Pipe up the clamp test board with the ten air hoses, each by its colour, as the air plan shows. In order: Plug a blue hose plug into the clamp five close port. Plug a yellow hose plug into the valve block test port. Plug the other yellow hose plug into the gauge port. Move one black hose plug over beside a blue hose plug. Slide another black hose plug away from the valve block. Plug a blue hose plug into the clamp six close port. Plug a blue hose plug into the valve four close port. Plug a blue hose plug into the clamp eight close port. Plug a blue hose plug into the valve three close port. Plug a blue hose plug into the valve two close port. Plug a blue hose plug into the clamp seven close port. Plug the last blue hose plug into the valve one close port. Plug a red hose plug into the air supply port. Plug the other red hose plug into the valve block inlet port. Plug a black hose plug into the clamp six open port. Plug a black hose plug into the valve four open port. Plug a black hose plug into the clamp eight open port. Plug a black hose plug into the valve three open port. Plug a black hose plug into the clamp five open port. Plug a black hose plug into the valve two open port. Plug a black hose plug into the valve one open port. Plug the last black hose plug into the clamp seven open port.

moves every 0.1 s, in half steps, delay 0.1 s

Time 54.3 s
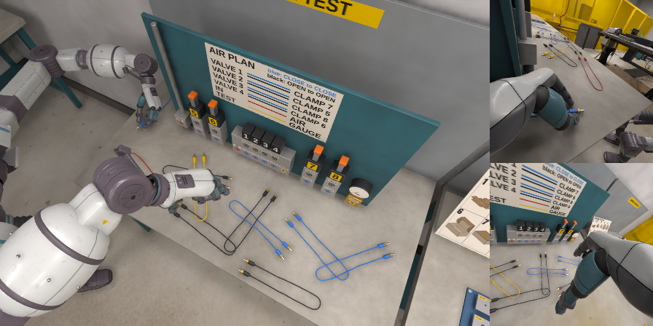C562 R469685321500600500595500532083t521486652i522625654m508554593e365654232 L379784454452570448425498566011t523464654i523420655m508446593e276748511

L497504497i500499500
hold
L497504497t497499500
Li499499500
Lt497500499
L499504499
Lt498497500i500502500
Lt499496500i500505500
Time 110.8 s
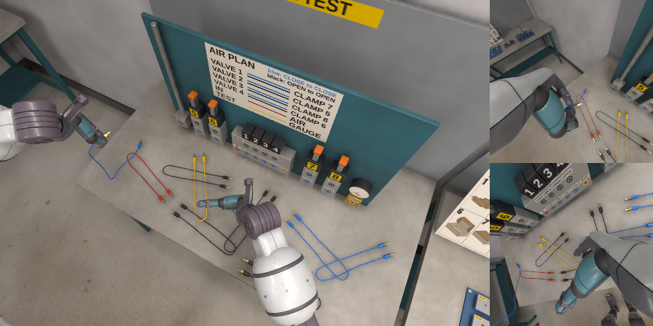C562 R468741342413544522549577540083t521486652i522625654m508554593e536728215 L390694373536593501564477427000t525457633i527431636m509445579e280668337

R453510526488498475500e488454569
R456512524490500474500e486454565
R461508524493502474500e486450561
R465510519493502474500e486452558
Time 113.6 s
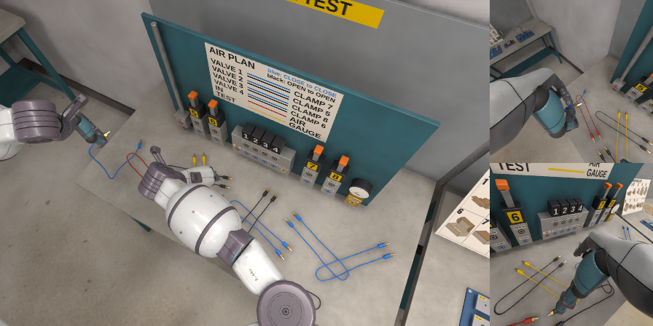C562 R455742359479595525596515523083t521486652i522625654m508554593e518681257 L390694373536593501564477427000t525457634i528431636m509445579e280669337

hold
hold
hold
R497510511500502500500t500503501i499496501
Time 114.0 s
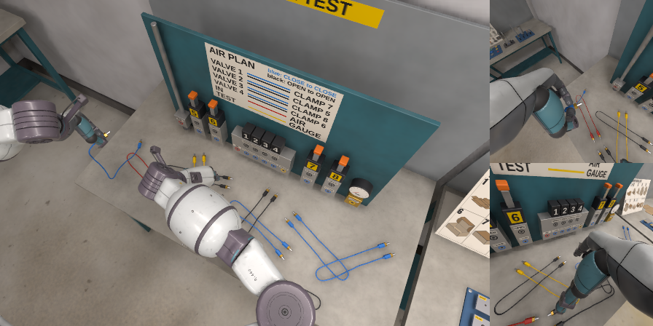C562 R455742359479595524596515523083t521486652i522625654m508554593e518679256 L390694373536593501564476427000t525457634i528431636m509445579e279668337

R493520524501506497500t500506501i499493500
R488534536500508496500t500509501i500491500
R483540544502508495500t500510500i500491499
R484542545502508495500t500510500i500491500
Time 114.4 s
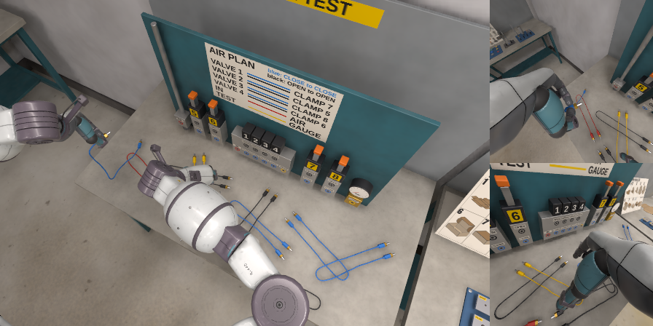C562 R454747365482595525597513519070t522494653i521616655m508554593e513682263 L390694373536593501564477427000t525457634i528431636m509445579e280668337

R483542544503508494500t500511500i500490500
R485540543503508494500t500511500i500490495
R485538543503508494500t500510499i501490489
R487540542502510495500t500510494i502491485
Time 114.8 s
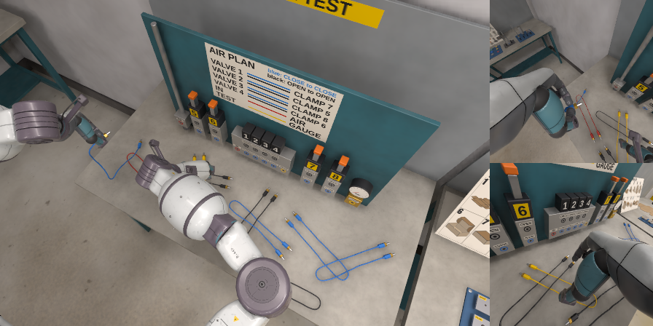C562 R451755374487595527599509514050t522508653i522602652m508554593e505687271 L390694373536593501564477427000t525457634i528431636m509445579e280668337

R484542541502510495500t502511487i503491486e455520539
R483542544503508494500t502511482i502491491
R482540546503508494500i502490496
R484540545503508494500t500507492i501491499
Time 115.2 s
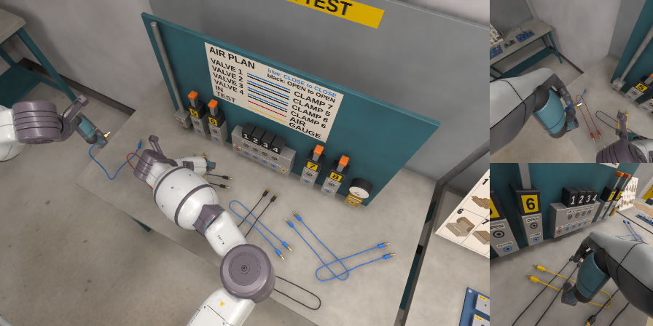C562 R448763383493596529600505508029t524522638i525589635m508554593e495692280 L390694373536593501564477427000t525457634i528431636m509445579e280668337

R484540545502508495500t500508498i501495500
R484540545502508495500t500510499i500495500e442522535
R483538544503508494500i500496500
R485534538503508494500t500507500
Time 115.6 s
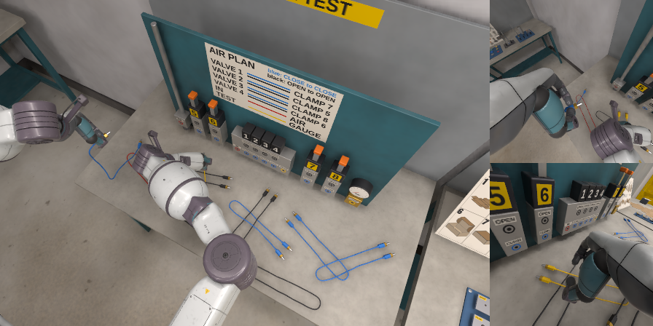C562 R445772392498596529600502502015t524532633i526581635m508554593e484697287 L390694373536593501564477427000t525457634i528431636m509445579e279668337

R485534531502508495500t500497500
R489524526503506496500t501499499i501496499m501500496
R493516520t500499500i500499500m501500500
R499508510t500503500m500500501
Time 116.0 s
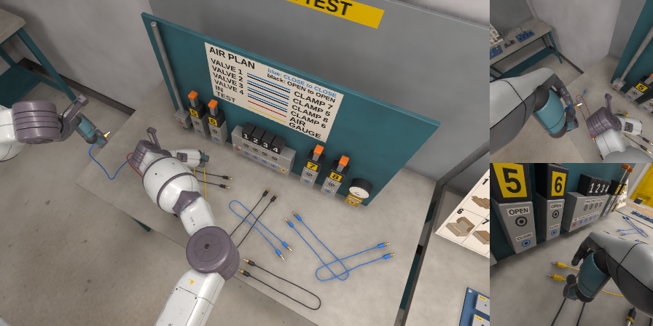C562 R442777399502595530600499497012t524533633i526578635m509554591e475702291 L390694373536593501564477427000t525457634i528431636m509445579e279668337

R499502503502500499500t500504500
Rt500501500i500499500
Rt500502499i500497499m500500497
R501502502t500502500i500501500m500500501
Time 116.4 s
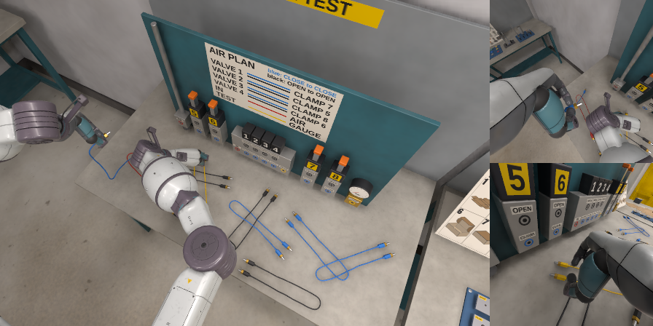C562 R442778400503595531600498497009t524536633i526578635m508554593e475702291 L390694373536593501564477427000t525457634i528431636m509445579e279668337

R499510507m500500501
R498520513500502500500e483522507
R495524516e479534507
R495524519
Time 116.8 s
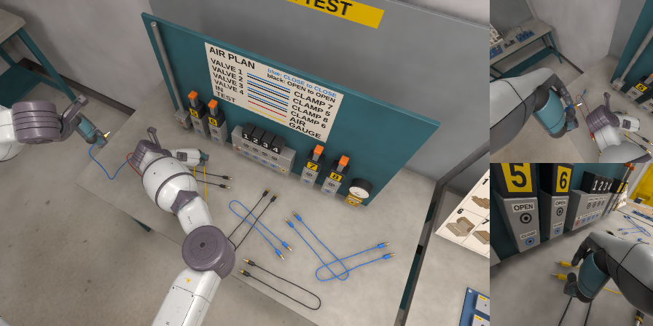C562 R442781401503595531600498496008t524538633i526579635m508554593e472706292 L390694373536593501564477427000t525457634i528431636m509445579e279668337

R494524517e478534505
R495524516
R498528508e485536502
R497524504e490534499
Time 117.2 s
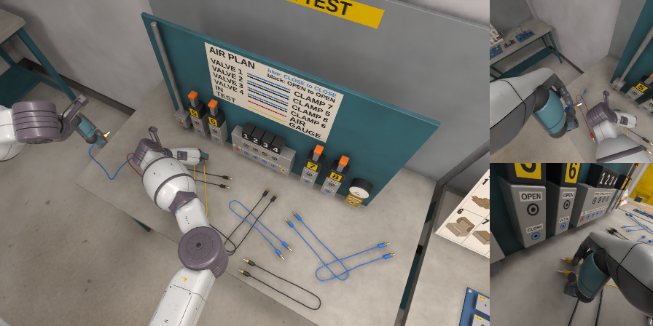C562 R441786405503595531600498496008t524538633i526579635m508554593e468712292 L390694373536593501564477427000t525457634i528431636m509445579e279668337

R492518498e495532498
R489510497
R485510497500500500500i500499500e493524499
R486512499
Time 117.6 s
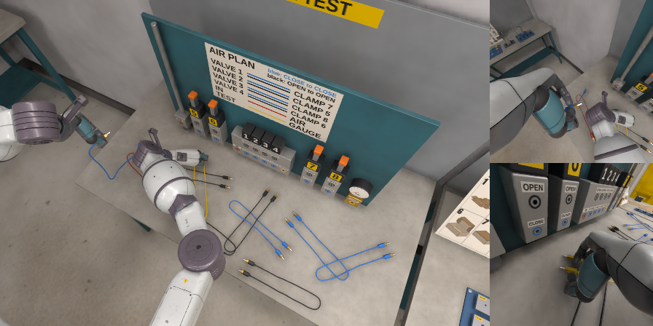C562 R440787405504595531600497497008t524538633i526580635m508554593e467717292 L390694373536593501564477427000t525457634i528431636m509445579e279668337

R489514501
R498514501
R500512500i500501501
hold
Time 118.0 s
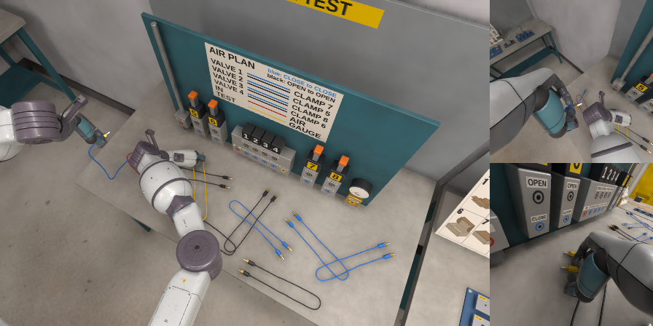C562 R437789405504595531600497496007t525538633i526578635m508554593e466719292 L390694373536593501564476427000t525457634i528431636m509445579e279668337

hold
Rt499499501
hold
Rt499502501i500497500
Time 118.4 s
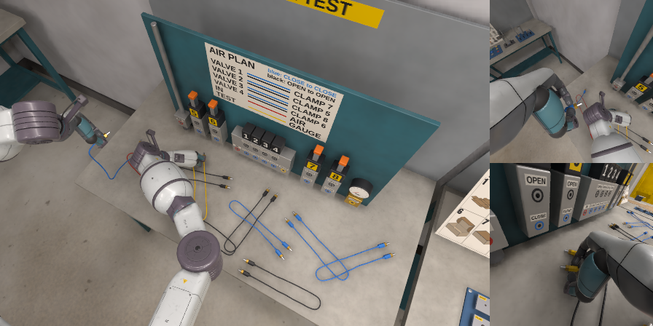C562 R437789405503595531600498496007t525538633i526578635m508554593e466719292 L390694373536593501564477427000t525457634i528431636m509445579e279668337

Rt499504501i500495500
Ri500495500
Rt500503500i501495500
Rt500503500i500498500
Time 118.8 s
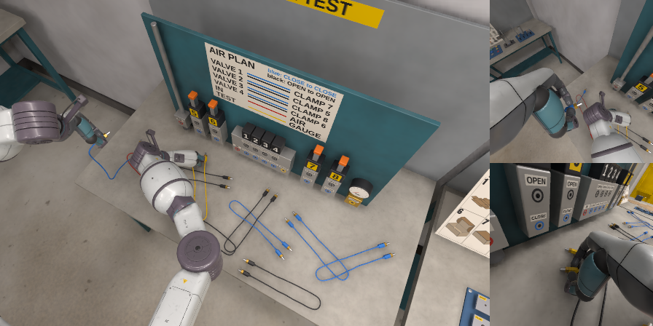C562 R437789405503595531600498496002t524541633i527574636m508554593e466719292 L390694373536593501564477427000t525457634i528431636m509445579e279668337

Rt500499500i500499499m500500499
Rt500501499i500497498m500500496
hold
Rt500503500i501496499m500500496
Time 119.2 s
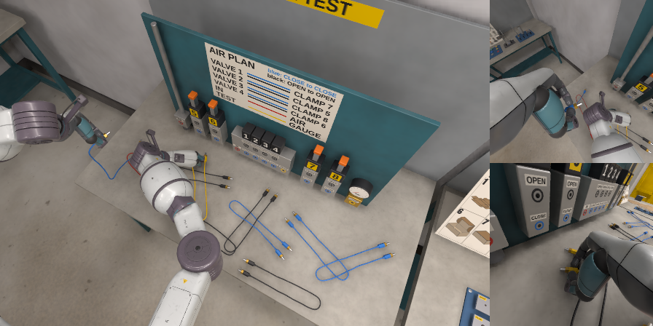C562 R437789404503595531600498496001t525541632i527573635m508554590e466719292 L390694373536593501564477427000t525457634i528431636m509445579e279668337

Rm500500496
Rt500503500m500500496
Rt500503499m500500496
Rm500500496
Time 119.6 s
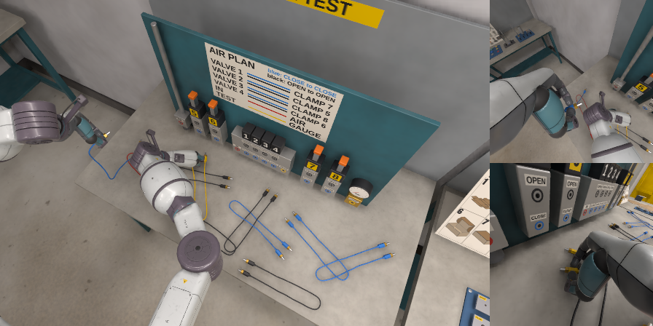C562 R437789404503595531600498496001t525542633i527572635m508554586e466719292 L390694373536593501564477427000t525457634i528431636m509445579e279668337

Rm500500496
R503504501
R503498501
R503490501
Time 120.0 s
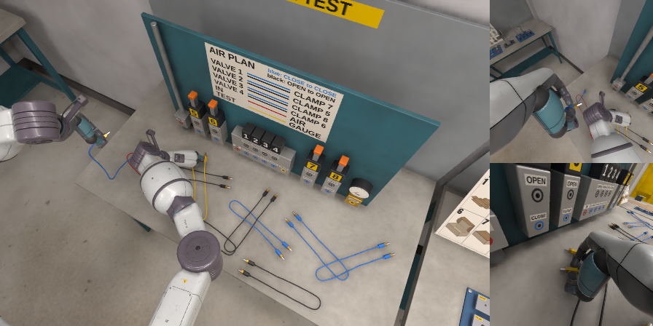C562 R437789404503595531600498496001t525542633i527572635m508554581e466719292 L390694373536593501564477427000t525457634i528431636m509445579e279668337

R502484499m500501500 Li501504498
R499480498t500502500m500501501
R497480499m500500502
R498480501m500500503
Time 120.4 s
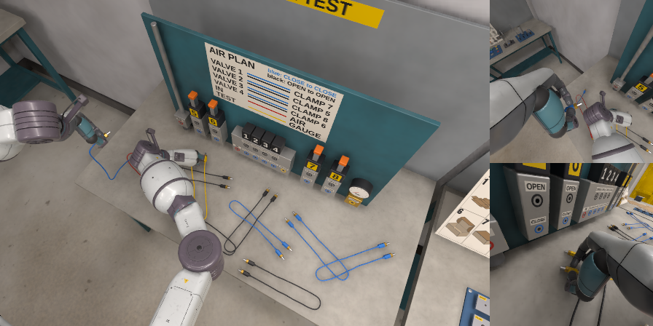C562 R438786404503595531600498496000t524542633i527571635m508555582e467717292 L390694373536593501564476427000t525457634i528431636m509445579e279668337

R498480501t500502499
R498482501
R498488501
hold
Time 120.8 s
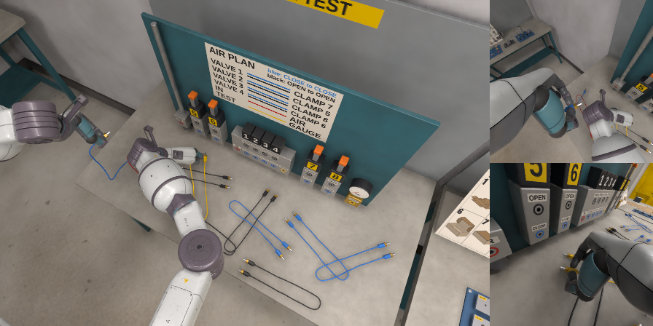C562 R437783405503595531600498496000t524543633i527571635m508555584e467715292 L390694373536593501564476427000t525457634i528431636m509445579e279668337

hold
hold
R509490488501502502500t501503499m500499501
R518480474502504503500t501505498i500496499m500500499
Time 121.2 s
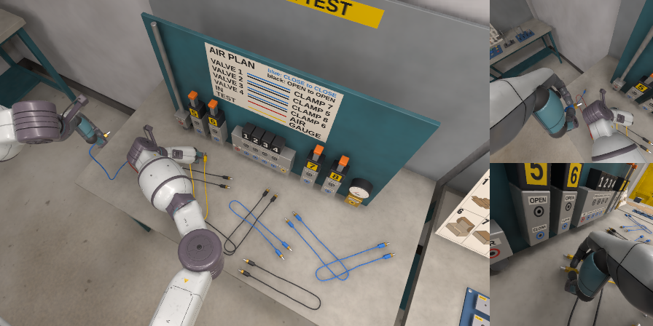C562 R437782404503595531600498496000t524543633i527571635m508555584e468715292 L390694373536593501564476427000t525457634i528431636m509445579e279668337

R531468460501506506500m500500497
R537466455502508508500t501506498i501494498
R545466450502508508500t500507497i501493496m500500497e573488466
R549472448501508511500t500508497i501492496m500501497
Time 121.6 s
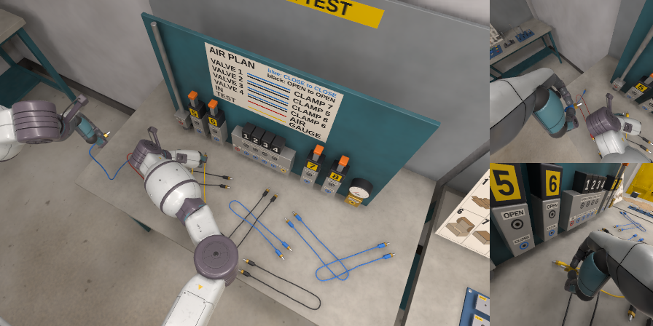C562 R444775395500594533600503491000t525544633i527571636m508555581e481714286 L390694373536593501564476427000t525457634i528431636m509445579e279668337

R554478449500510509500t501509496i502491495
R559484454500512509500e561498462
R560492455499514507500t501509495
R560492455499514507500t501510495i502489494
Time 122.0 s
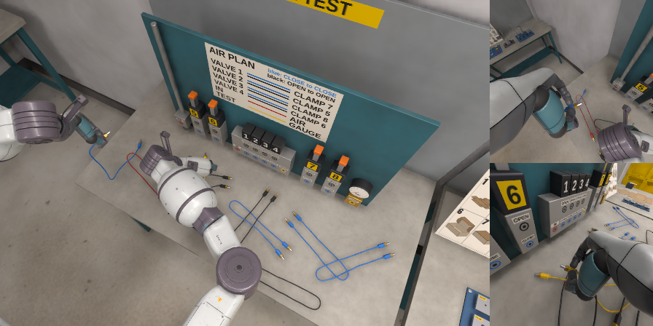C562 R456771386497594535598509483000t525544633i527571636m509556579e495713278 L390694373536593501564476427000t525457634i528431636m509445579e279668337

R562494454499514507500e554504461
R564492455499514507500
R564492455498514505500
R563492456498514505500e546498456
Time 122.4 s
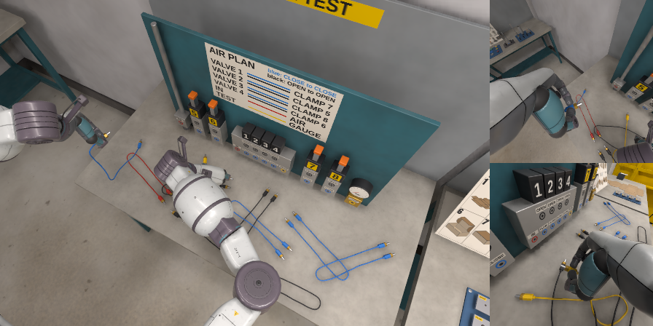C562 R468770376496594535596514474000t525544633i527571636m509556579e506715269 L390694373536593501564476427000t525457634i528431636m509445579e279668337

R563494461499514507500
R563494465499514507500t500507497i501492496m500500499
R563500465499512507500t500506498i501493497e540502457
R566500466501510506500t500504498i501495497
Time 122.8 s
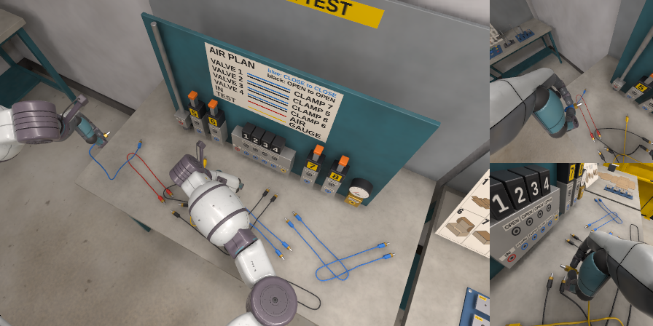C562 R481769368495593536592518465000t525544633i527571636m509556578e514715260 L390694373536593501564476427000t525457634i528431636m509445579e279668337

R570500473502508508500
R573500483503506510500t500505498
R574502493502506508500e529498461
R575506499502504508500
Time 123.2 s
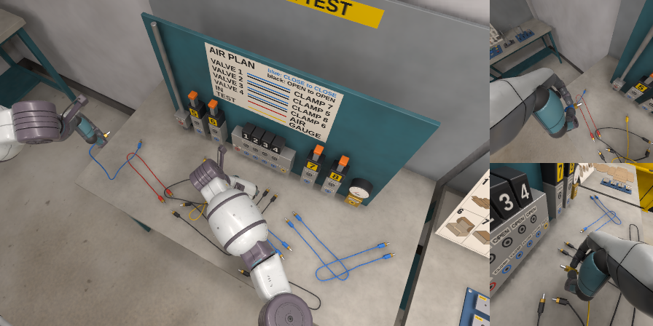C562 R496769364492592538589524461000t525544633i527571636m509556578e521715251 L390694373536593501564476427000t525457634i528431636m509445579e279668337

R575504507502504508500
R577504507502504508500t500506498i501494497
R576502513503504505500t500507497i501493496e512494484
R573504517503504505500t500508497i501492496
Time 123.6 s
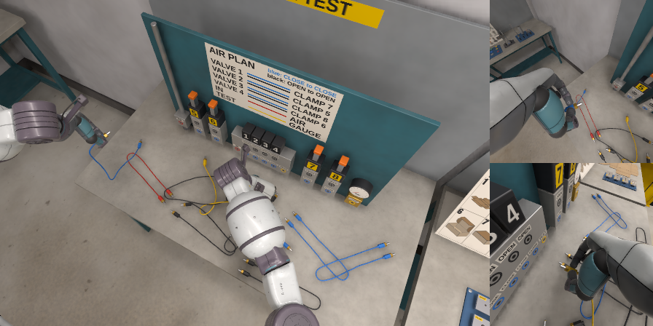C562 R511770366488591539586530459000t525544633i527571636m509556578e524715247 L390694373536593501564476427000t525457634i528431636m509445579e279668337

R565504519503504505500t501509496i502491495
R556506515503504505500t501510495i502490494
R542504513i502489494
R530502509503502501500
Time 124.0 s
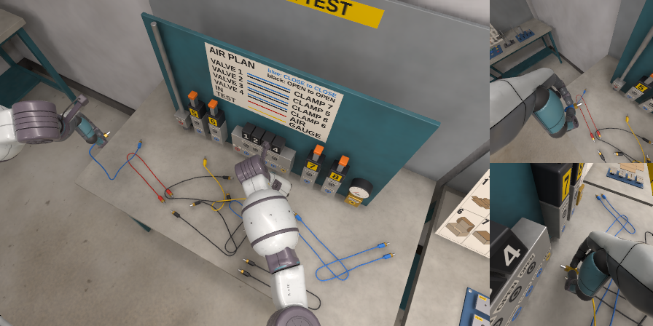C562 R522771370485590541584533457000t525544633i527571636m509556578e525715246 L390694373536593501564477427000t525457634i528431636m509445579e279668337

R515500506t500507497i501492496
Rt500504498i501495497
R500500500
hold
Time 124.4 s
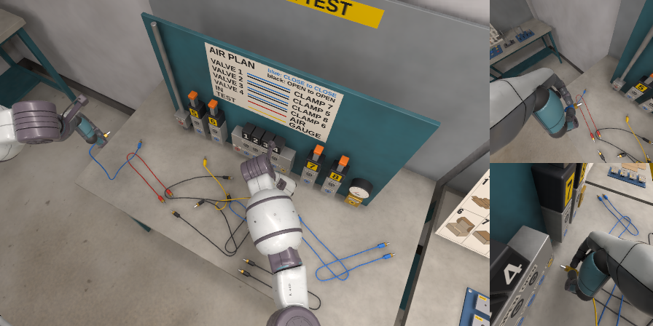C562 R524771370485590542584534457000t525544633i527571636m509556578e525715246 L390694373536593501564477427000t525457634i528431636m509445579e279668337

L503502501499500498500
L509514504494498494500
L519528510489496488500
L527544515483496482500
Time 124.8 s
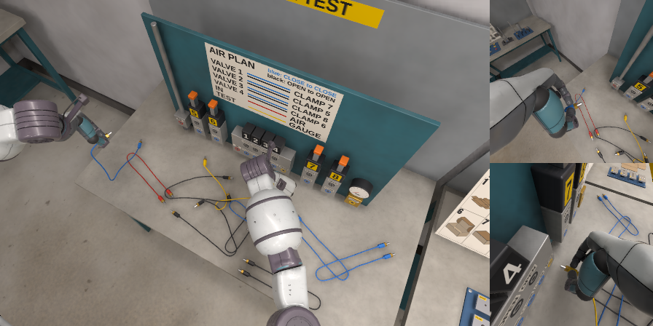C562 R524771370485590542584534457000t525544633i527571636m509556578e525716246 L392697374540592499564471429000t525457634i528431636m509445579e280670338

L531556519480496477500
L533560523478494473500t501495498
L536560524477492471500t501494497i500505497e495534503
Re500494500 L536560524478494473500t501493497i500506497m500500499
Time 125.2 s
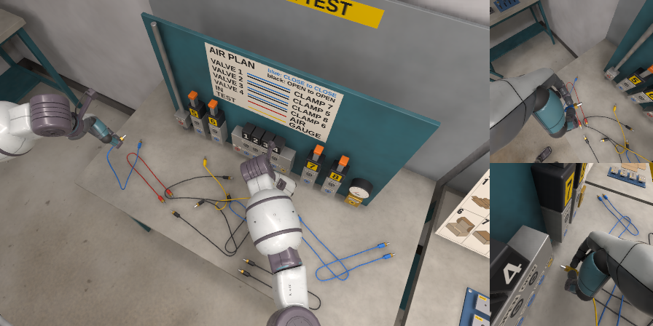C562 R524771370485590542584534457000t525544633i527571636m509556578e525716246 L400708378555583487560450437000t525457634i528430636m509445579e279677339

L536560524478494473500i501507496
L537560521477494471500t501492496i501508496
L536568519477492471500t502491496
L534568520478492473500
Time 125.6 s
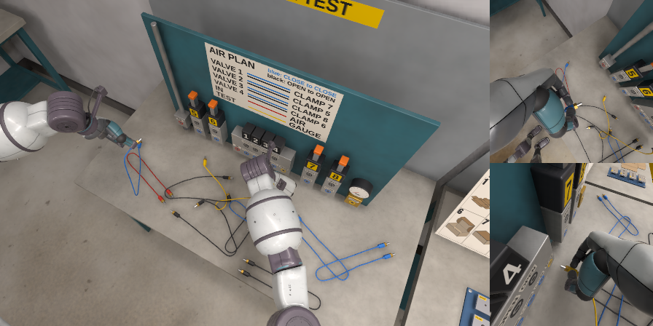C562 R524771370485590542584534457000t525544633i527571636m509556578e525715246 L408720381570568478551431449000t525457633i527431636m509445579e279685340

L533568518478494473500
L535566517477494471500
L536564519477492471500
L538562523478492473500
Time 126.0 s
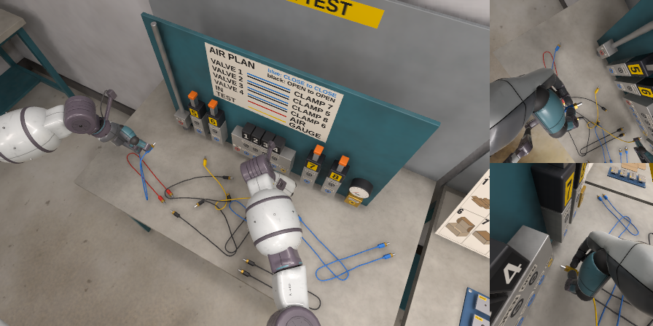C562 R524771370485590542584534457000t525544633i527571636m509556578e525715246 L416733385582550472539416463000t525457633i527431636m509445579e280694340

L539562524478494473500
L539562522478494473500e514544504
L539564517477492471500
L539564517477492471500
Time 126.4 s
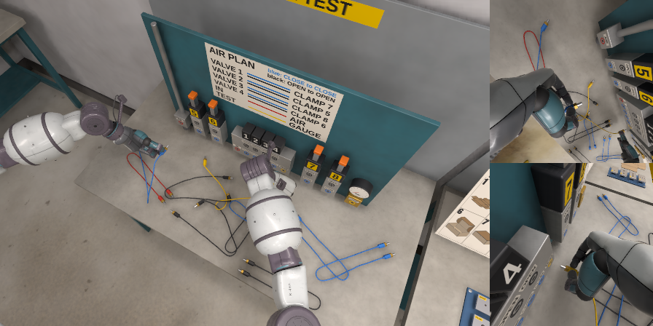C562 R524771370485590542584534457000t525544633i527571636m509556578e525714246 L425744389590530469524405479000t526456633i527431636m509445579e283703341

L538568515478492473500
L536560515480494477500
L530552513481494478500e520546503
L524536510486496483500
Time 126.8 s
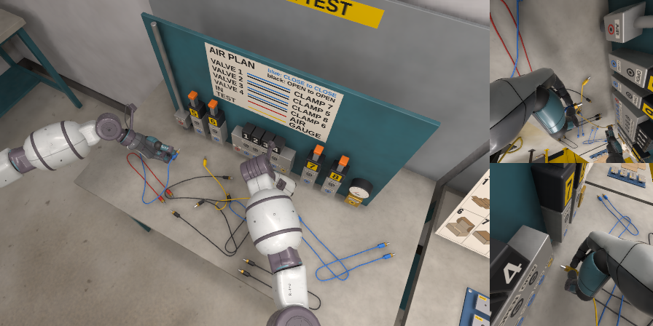C562 R524771371485590542584534457000t525544633i527571636m509556578e525715246 L432756392595510470508401494000t526456633i527431636m509445579e287715342

L516526507491496489500
L508510507t500493497i501507496
L503506501498498497500t500496498i501504498
Lt500497498
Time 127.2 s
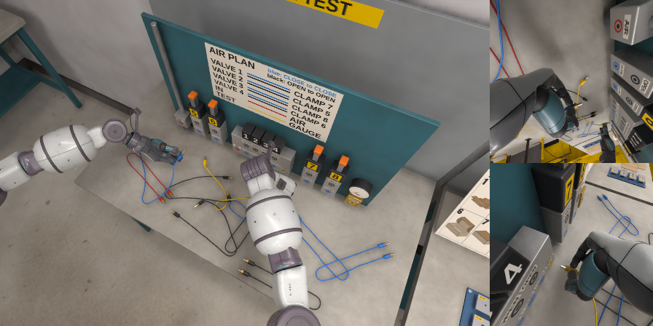C562 R524771370485590542584534457000t525544633i527571636m509556578e525715246 L434759394596503471503400498000t526456633i527431636m509445579e289718342

Lm500500501
hold
hold
R504500507497500502500
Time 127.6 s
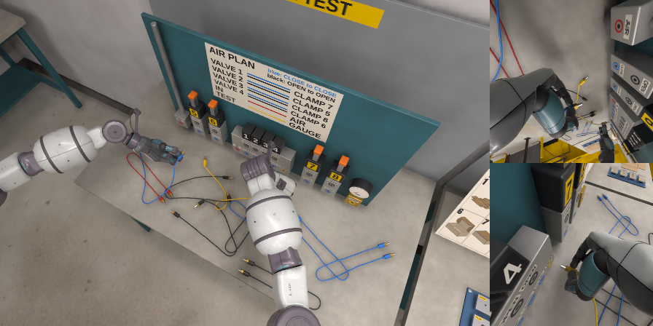C562 R524771370485590542584534457000t525544633i527571636m509556578e525715246 L434759394596503471503400499000t525457633i527431636m509445579e289719342

R507502512493500504500
R508502518493500504500
R508504518493500504500
R507502517493500504500
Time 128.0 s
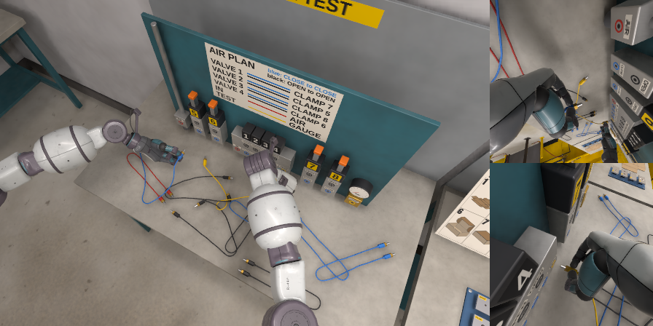C562 R526772373483591537583534455000t525544633i527571636m509556578e522714251 L434759394596503471503400499000t525457633i527431636m509445579e289719342

R506500515493500504500
Ri501494497
hold
hold
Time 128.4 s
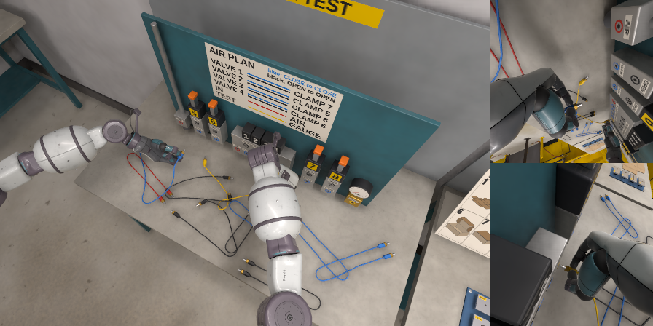C562 R526772375481592534582534454000t525544633i527570636m509556578e519714254 L434759394596503471503400499000t525457633i527431636m509445579e289719342

R504500503
R504500507
R503500510
R503500510
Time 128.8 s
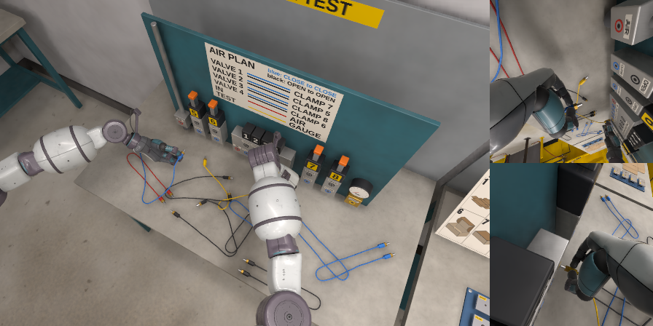C562 R527772376481592534582534454000t525544633i527570636m509556578e518714255 L434759393596503471503400499000t525457633i527431636m509445579e289719342

R507500508
R507500508
hold
Rt500506498
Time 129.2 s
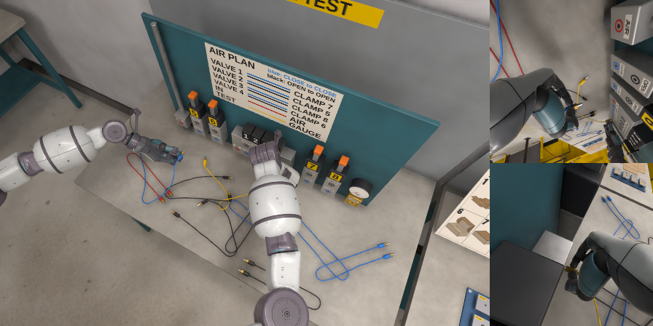C562 R528772377481592534582534454000t524544633i527570636m509556578e518714256 L434759393596503471503400499000t525457633i527431636m509445579e289719342

Rt501507497i501493496
Rt502508497i502492496
Rt502511495i502489494m500500501
R502500503t503517492i503484490
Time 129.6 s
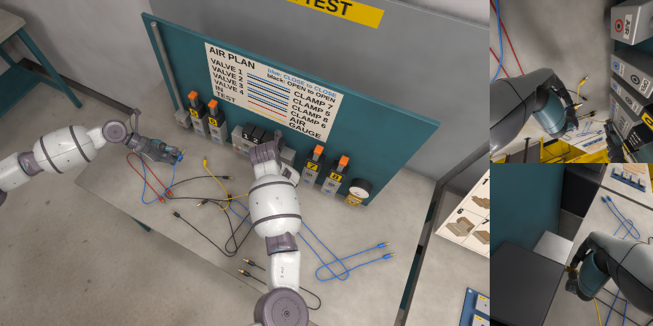C562 R528772377481592535582534454000t524544633i527570636m509556578e518714256 L434759393596503471503400499000t525457633i527431636m509445579e289719342

R503500505503500501500t503519490i504481488
R504498507504500500500
R504498507503500498500
R505500504503502498500t505518490
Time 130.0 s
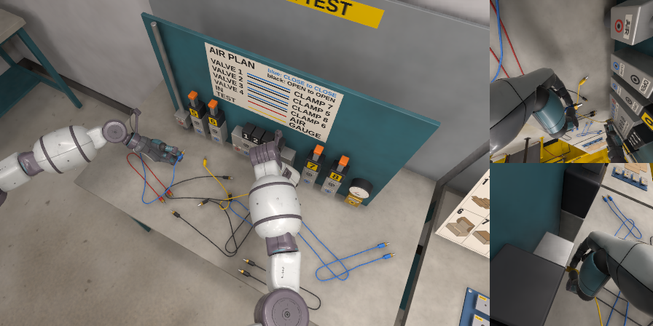C562 R528772378482591536582534455000t522545633i527571636m509556579e518714256 L434759393596503471503400499000t525457633i527431636m509445579e289719342

R503500505503502498500
hold
hold
hold
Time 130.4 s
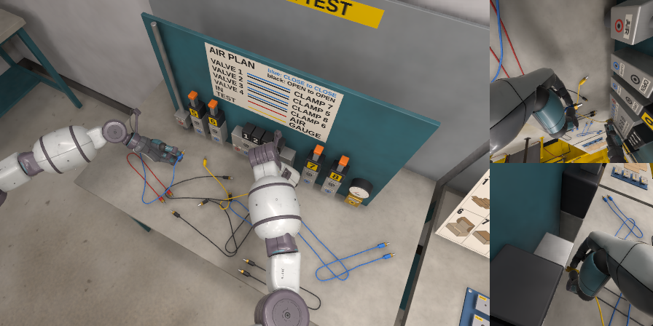C562 R528772378483591538582534455000t522545633i527571636m509556579e518714256 L434759393596503471503400499000t525457633i527431636m509445579e289719342

R505500504
R506500506
R505500509e497490506
R506500510
hold
